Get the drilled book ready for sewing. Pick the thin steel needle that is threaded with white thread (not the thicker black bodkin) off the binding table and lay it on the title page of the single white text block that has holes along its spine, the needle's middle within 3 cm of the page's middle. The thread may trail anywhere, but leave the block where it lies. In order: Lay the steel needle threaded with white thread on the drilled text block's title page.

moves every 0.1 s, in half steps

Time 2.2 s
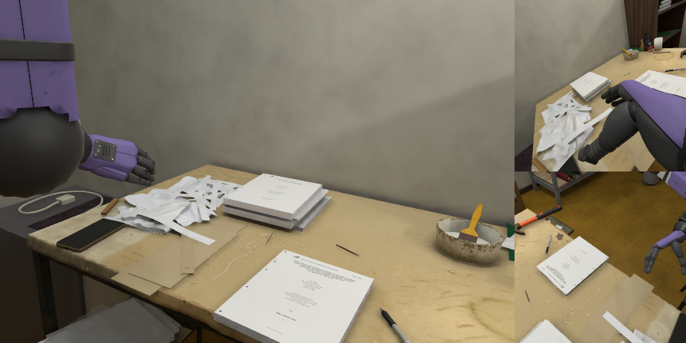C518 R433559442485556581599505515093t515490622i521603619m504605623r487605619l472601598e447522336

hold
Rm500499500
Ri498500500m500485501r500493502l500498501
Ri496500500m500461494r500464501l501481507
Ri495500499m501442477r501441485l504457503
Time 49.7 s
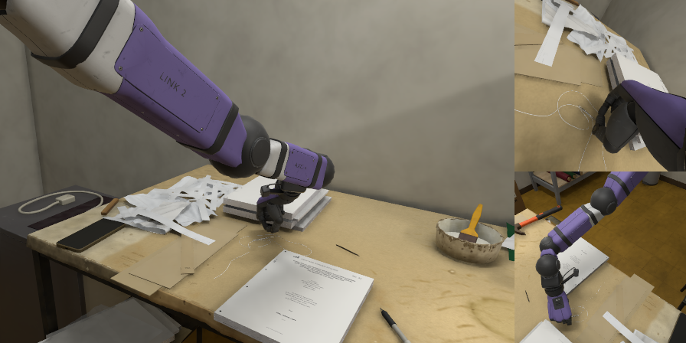C518 R513612478503600493452507587000t517541603i520552602m507533576r492529569l483531561e494535395

R500502500500508500500t500502499i500499499m500500501
R500506502500518500500t500499500i499503500m500501503r500501502l500501504
R500510502500526500500t500495501i498508502r500500505l500501505
R500510502500530500500t500494502i498509502m500503510r500500506
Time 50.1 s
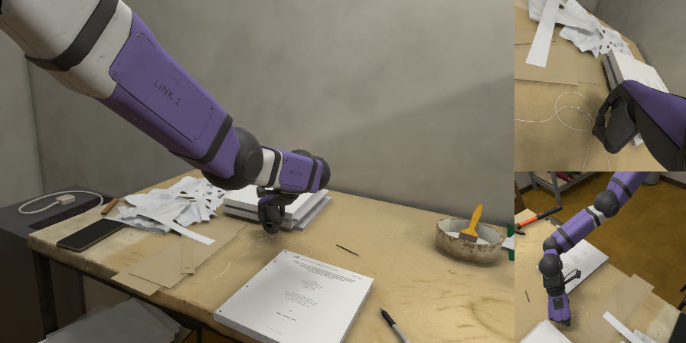C518 R513613478502600493462507592000t517539603i519555602m507534578r492530572l483531563e490541392

R500510500500528500500i499506502r500500504l500500502
R500512500500526500500t500498500r499501503l499500502
R502510500500520500500t500499499i500501500r499502503l499501505
R500510500500514500500
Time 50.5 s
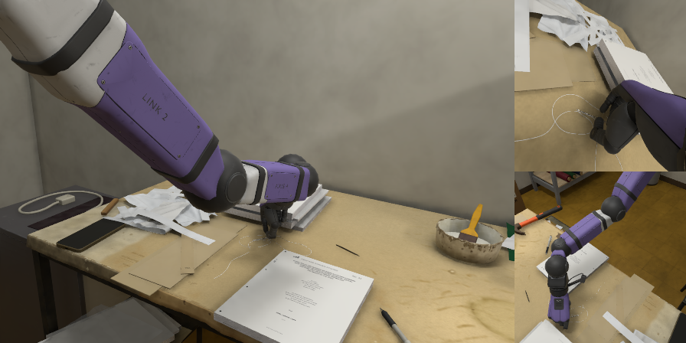C518 R513615478500600492481507598000t517535604i519561604m507536586r491530577l482531567e485547388

R500510502
R500510502
R502510502
R500512500
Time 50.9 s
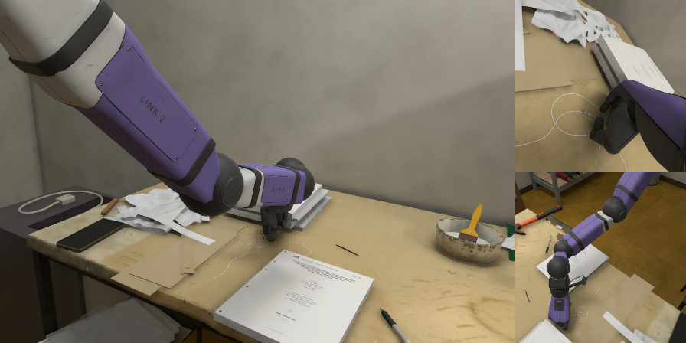C518 R513618478500600493483507598000t517535604i519561603m507536586r491531579l482532570e484548388

R498510498
Ri499502502
R499508496i499502503
Ri499503503
Rt500504500i500499502
Rt501504498i500498500r500500499
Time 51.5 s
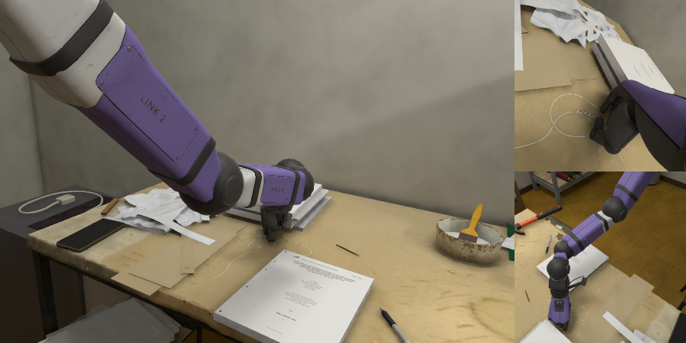C518 R513618479500600493483507598000t517535604i519559602m507536586r491531579l482532570e484548388

Rt501511495i501492497m500499497r500499496l501499498
Rt502516490i503486492m500498496l501499496
Rt502516491i503487492m500498496r500499496l502499496
Rt502510496i502491495m500498496r500499496l502500496
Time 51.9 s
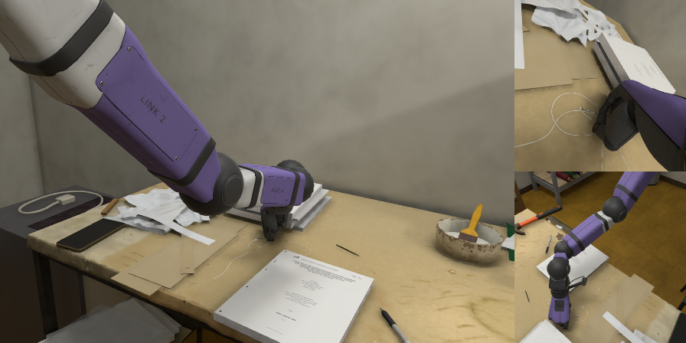C518 R513618478500600493483507598000t518544600i520553600m507534583r491531576l483531566e484548388

Rt501505499i501495498m500498496r500499496l502500496
Rt500500501i500499500m500499496r500499496l501499496
Rt500497502i500501501m500499496r500499496l501499496
Rt500495503i499504502m499503506r500501503l499501507
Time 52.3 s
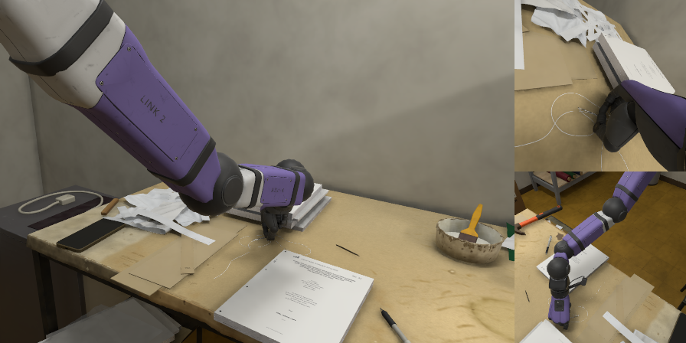C518 R513618479500600493483507598000t518543601i520554601m507533578r491529572l484530561e484548388

Rt500496503m499503506r500502506
Ri499503502
Rt500496504m500501503l499501504
Ri499503503m500501503
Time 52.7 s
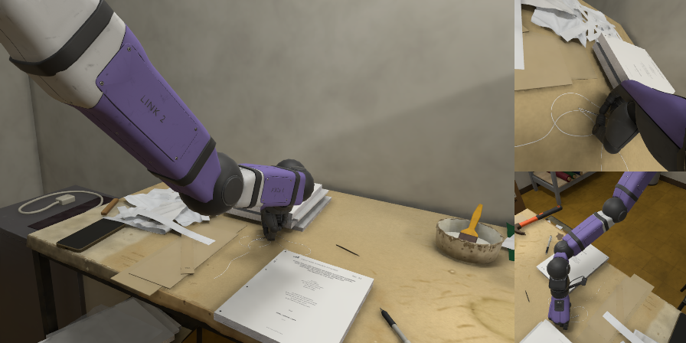C518 R513618479500600493483507598000t517540602i520555601m506535584r491531578l482532569e484548388

Rl500501502
Rt500497503i499504504
Ri499505504
hold
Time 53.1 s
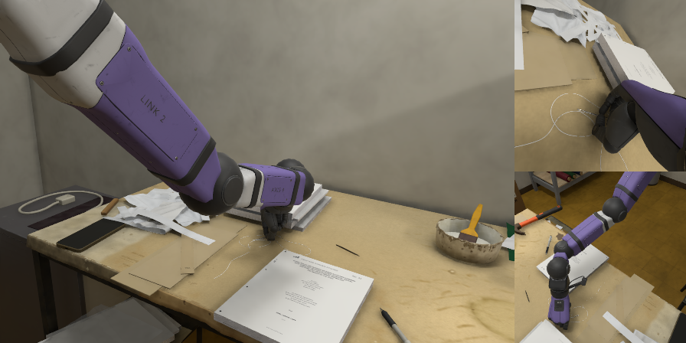C518 R513618479500600493483507598000t517540603i520555602m506536587r491532578l482532570e484548388

Rt500496503
Ri498506504
hold
Rt500496503i498507504
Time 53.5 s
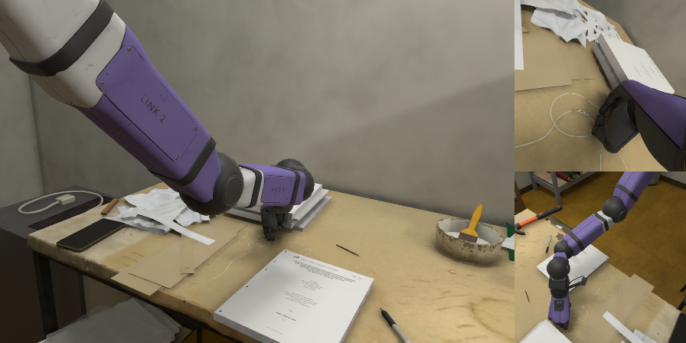C518 R513618479500600493483507598000t518540603i519555602m506536587r491532578l482532570e484548388

hold
Rt500496503i498507504
hold
Ri498507505
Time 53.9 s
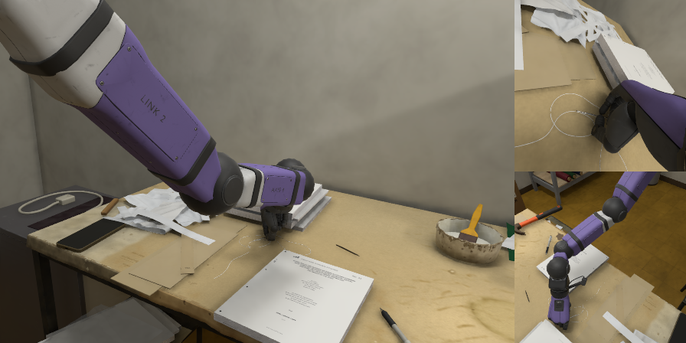C518 R513618479500600493483507598000t518539604i519556603m506536587r491532578l482532570e484548388

Rt500500502i499501503
Rt500503500i500497500
Rt500504500i501496499
Ri501496499
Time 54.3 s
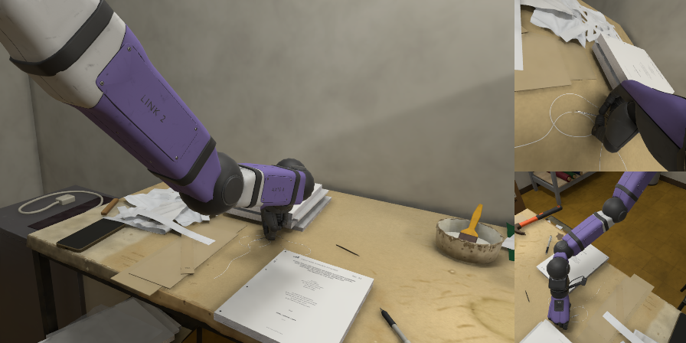C518 R513618479500600493483507598000t518541604i520554603m506536587r491532578l482532570e484548388

Ri501496499
Ri500496499
Rt500498500i500499499
Rt500499500i500499499m500499498r500499497l500500499
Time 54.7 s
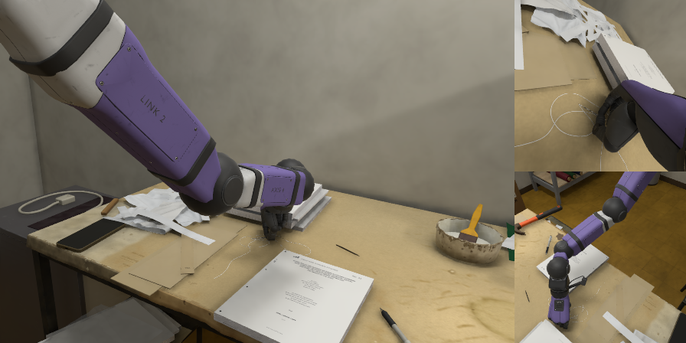C518 R513618479500600493483507598000t517541603i520552602m506536587r491532578l482532570e484548388

Ri500499499m500499496r500499496l501499498
Rl501499497
Rt500500501m500499497r500499496
Rm500499498
Rt501502500i501497499
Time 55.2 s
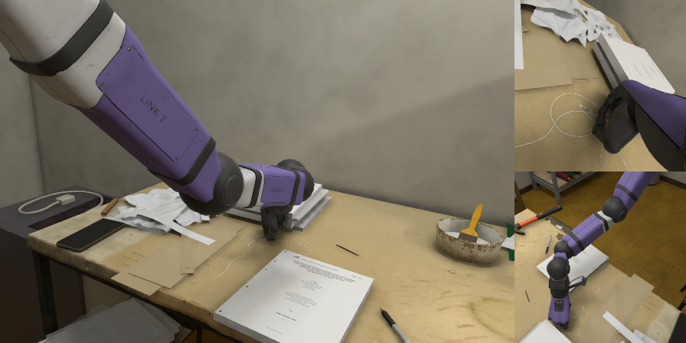C518 R513618479500600493483507598000t517541602i520552602m506535583r492530575l482531567e484548388

Rt501505498i501495497m500499497r500499496l501500498
Rt501507497i501493496m500499496l501500496
Rm501499496r500499496
Rm501499496r500499496l501500496
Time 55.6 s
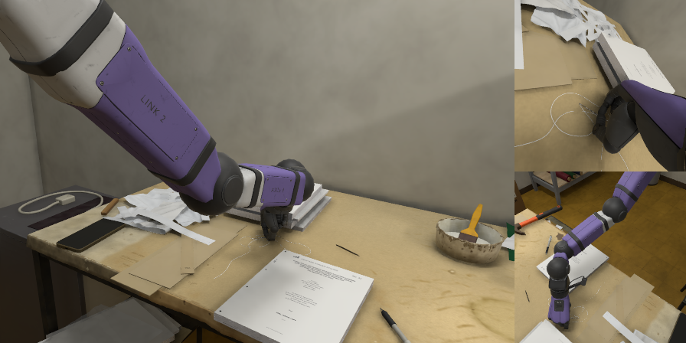C518 R513618479500600493483507598000t517541602i521551602m506534579r492529571l483531563e484548388

Rm500499496r500499496l501500496
Rm500499496r500499496
Rm500499496r500499496l501500497
Rt501507497m500499496r500500496
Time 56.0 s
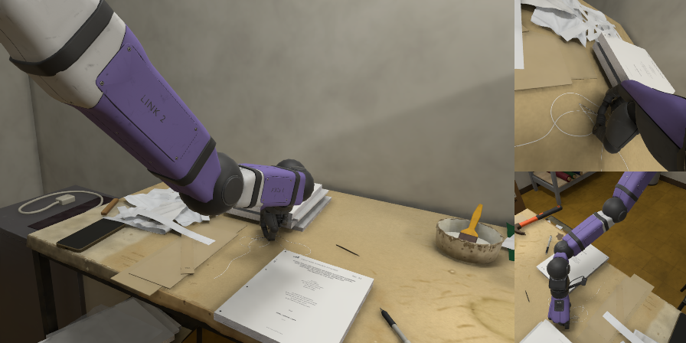C518 R513618479500600493483507598000t517541602i521551602m507533574r492528567l483531559e484548388

Rm500500496
R498502498500500500500l500500499
Rr500501497
R498500498
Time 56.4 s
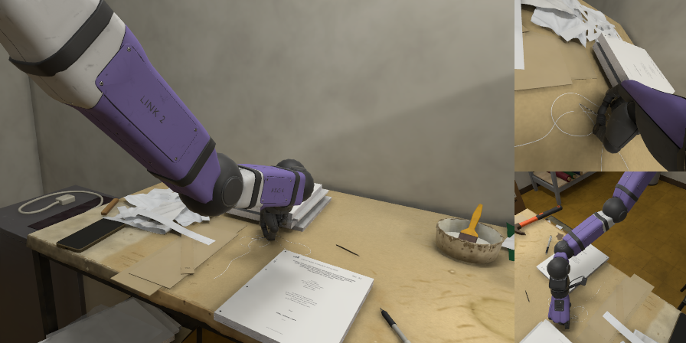C518 R513618478500600493483507598000t517541602i521551602m507533570r492528565l483531557e484548388

R498498498
R498498498
R500496500
R500496500
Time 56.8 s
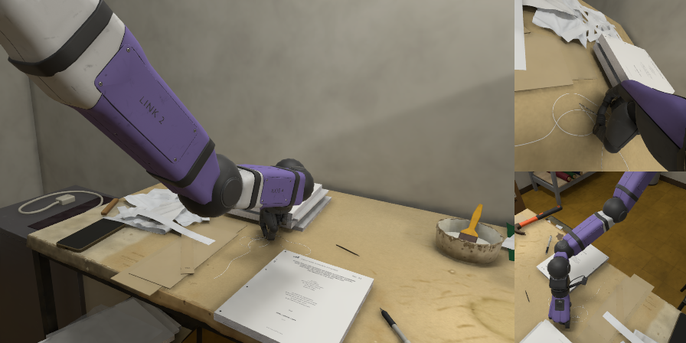C518 R513618478500600493483507598000t517541603i521551602m507533570r492529564l483531556e484549388

R500494500
R500496498
hold
R500498500
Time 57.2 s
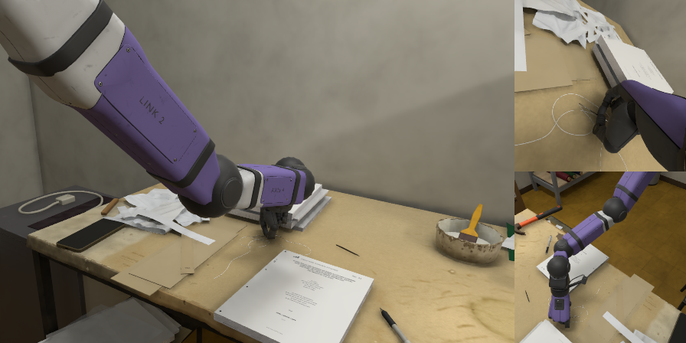C518 R513617478500600493483507598000t517541603i521551602m507533570r492529564l483531556e484549387

hold
hold
R500494498
R502486492
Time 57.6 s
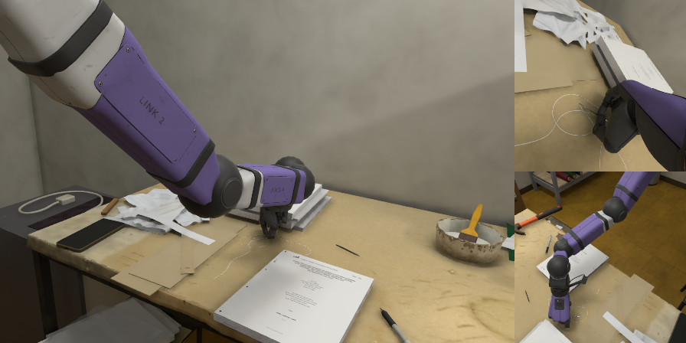C518 R513616478500600493483507598000t517541603i521551602m507533570r492529564l483531556e484549387

R506482483
R508482473500502500500
R510482463500506500500
R510482453500512500500
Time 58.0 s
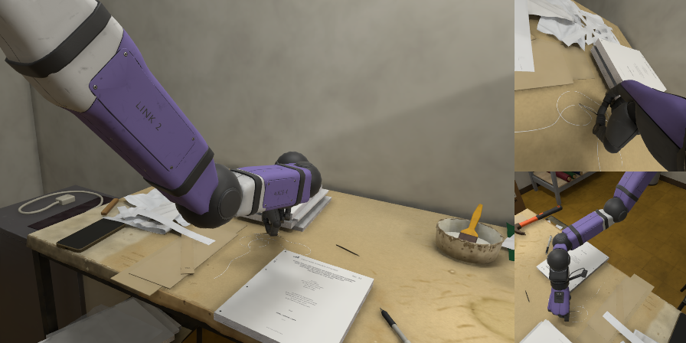C518 R515612472501600493485507599000t517541603i521551602m507533570r492529564l483531556e483552383

R511482445500520500500
R512484439498524502500
R515486438498526502500
R517488438500526500500
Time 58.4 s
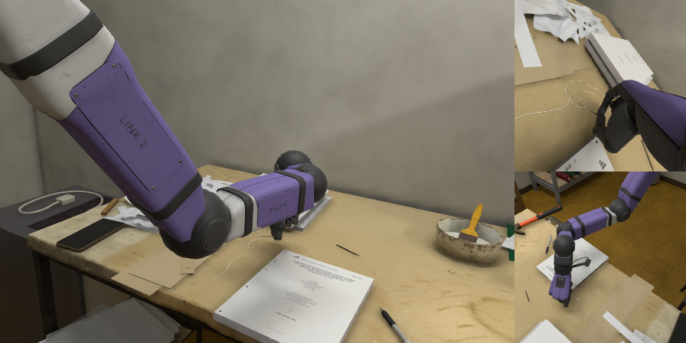C518 R518608460499600493502507600000t517541603i521551602m507533570r492529564l483531556e479559373

R516492434500526500500
R516494430500526500500
R518496432500524500500
R518500432498524502500
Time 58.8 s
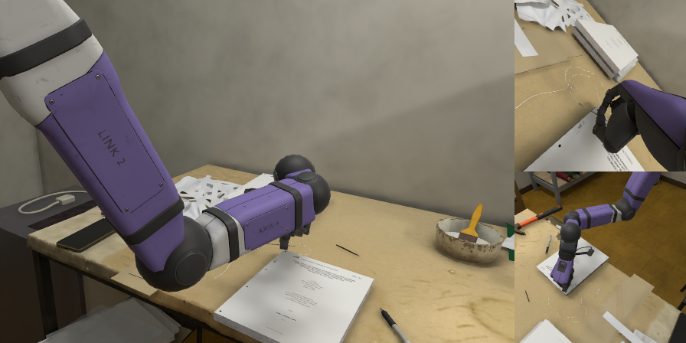C518 R521607445498600494522506597000t517541603i521551602m507533570r492529564l483531556e474565363

R516500432498526502500
R514500431500526500500
R510502433500526500500
R511500435498526500500
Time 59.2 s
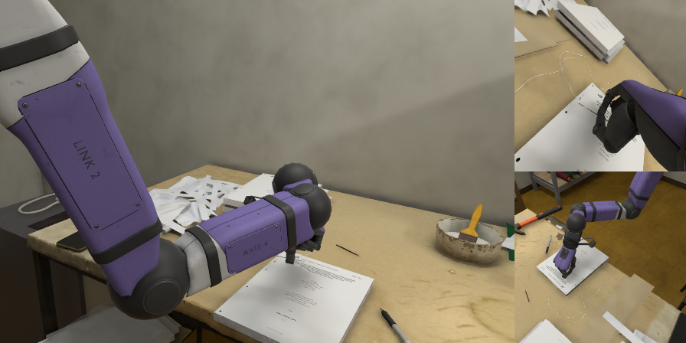C518 R524607430496600494540507591000t517541603i521551602m507533570r492529564l483531556e468569354

R513502437498524500500
R512506439500522500500
R513510446500518500500
R513512454498514500500
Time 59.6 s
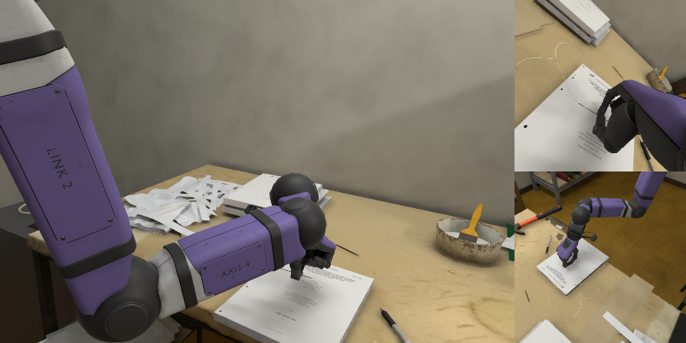C518 R527608417495600495555507583000t517541603i521551602m507533570r492529564l483531556e461571348

R512512462498508500500
R507514467
R507514477
R505514485
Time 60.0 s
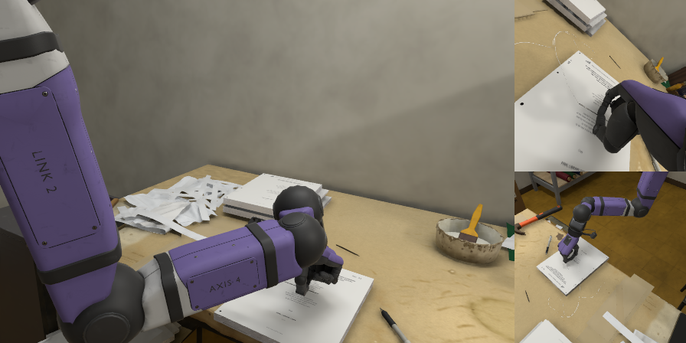C518 R529611410495600494558507581000t517541603i521551602m507533570r492529564l483531556e458572345

R502514492
R498512498
hold
hold
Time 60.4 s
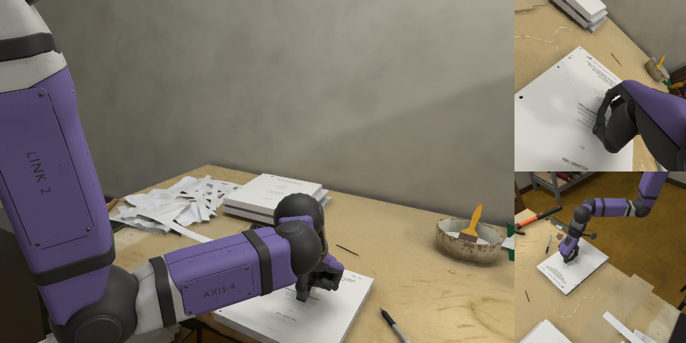C518 R529613409495600494558508581000t517541603i521551602m507533570r492529564l483531556e457572345

R500500500
hold
hold
R500504500
R500510500
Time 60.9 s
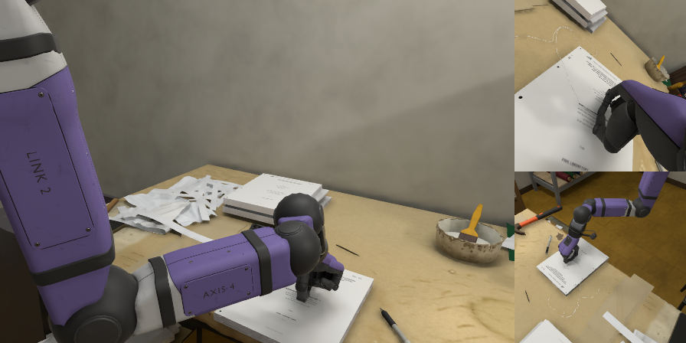C518 R529613409495600494558507581000t517541603i521551602m507533570r492529564l483531556e456572344

hold
hold
hold
hold
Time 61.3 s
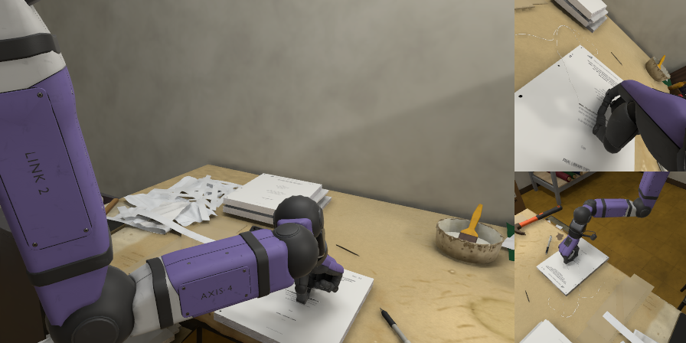C518 R529614409495600494558507581000t517541603i521551602m507533570r492529564l483531556e456572344

Rt501506497i500495496m500500501r499500500l501500502
Rt501499501i499501500m500501507r499500503l501500506
Rt500491501i498511502m500502512r499501510l500501511
Rt500490500i498515504m500502509r500501507l499501512
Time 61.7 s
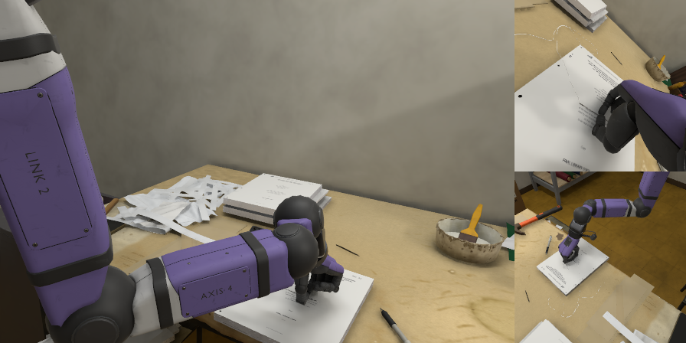C518 R529614409495600494558507581000t517538603i520555602m507534579r492529571l482531563e456572344

Rt501487502i498514504m499503509
Rt501489502i497513504m499502507r500501503l500501506
Rt501496501i497513504l501501502
Rt500499500i497514504m500501502r499501503l501501502
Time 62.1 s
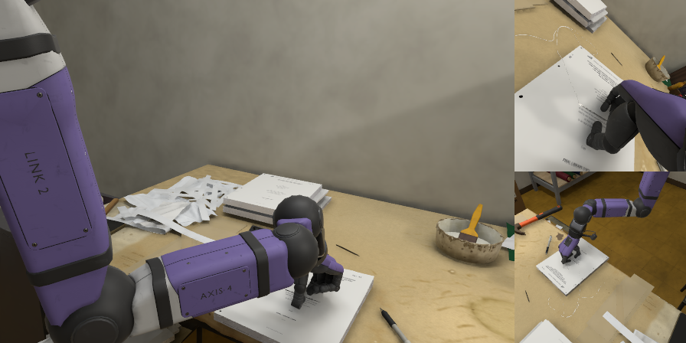C518 R529614409496600494557507582007t518527604i519562602m506536586r492531575l481532570e456572344

R500504500t500502500i497512505m500500501r499501503
Ri497511505
Ri497511505
Ri497511505
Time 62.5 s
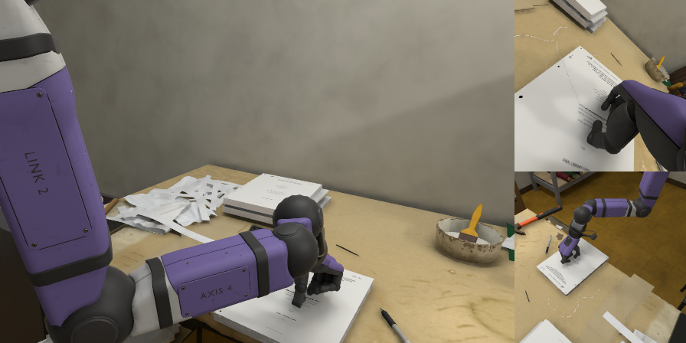C518 R529614409496600495557507582007t518529604i518566603m506536587r491532578l481532571e456572344

R500500500
R498490502i497511506
R498476502500502500500
R498458500503502496500i498504503
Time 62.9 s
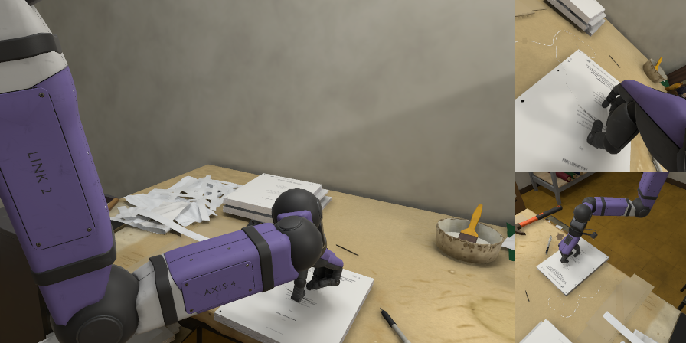C518 R529610410496600495558506581013t518529604i516576609m506536587r491532578l481532571e457572345

R497450495508500489500i501494498
R492452490516500481500i502491497
R482456486521500476500i502491496
R477458481522500472500
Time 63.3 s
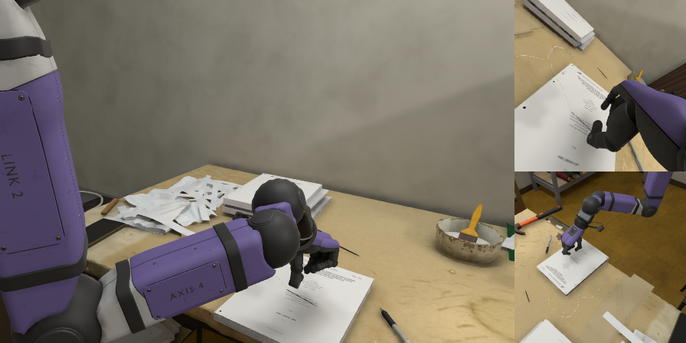C518 R527599408511599508558487581008t518529604i518568606m506536587r491532578l481532571e449573341

R478460479522500470500
R471464472522500470500
R469468471522500472500
R473478474519500475500
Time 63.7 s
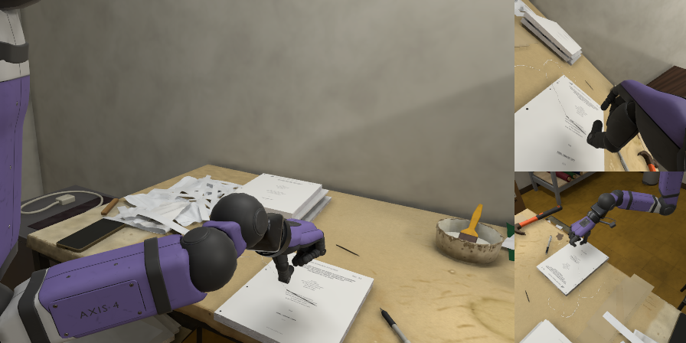C518 R522591403531592523552463577008t518529604i518567605m506536587r491532578l481532571e427571335

R478486479516500481500
R481490484511500484500
R486494489508502489500
hold
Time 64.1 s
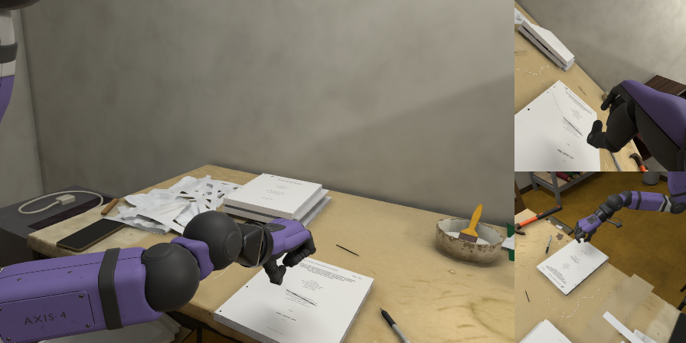C518 R518590400539587530549452573008t518529604i518567605m506536587r491532578l481532571e415568333

hold
hold
hold
hold
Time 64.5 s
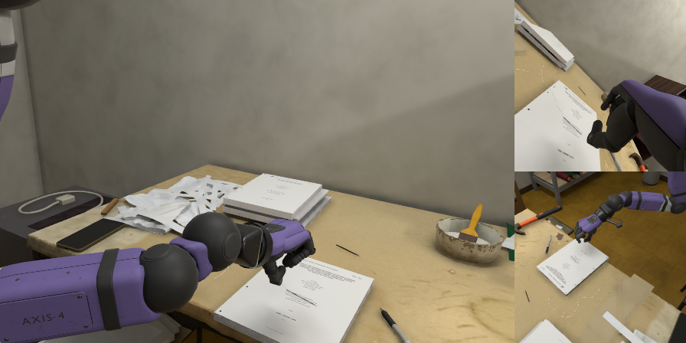C518 R518590400539587530549452573008t518529604i518567605m506536587r491532578l481532571e414568333

hold
hold
hold
hold
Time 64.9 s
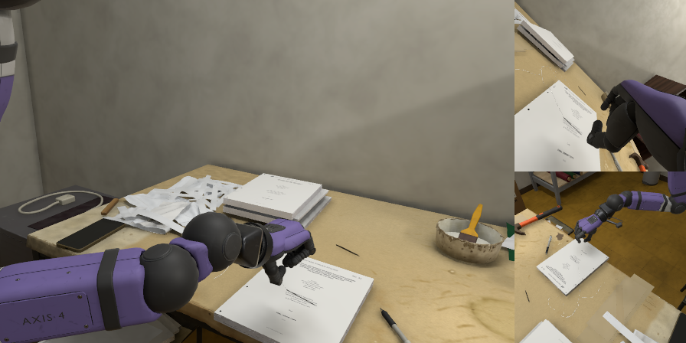C518 R518590400539587530549452573008t518529604i518567605m506536587r491532578l481532571e414568333

done
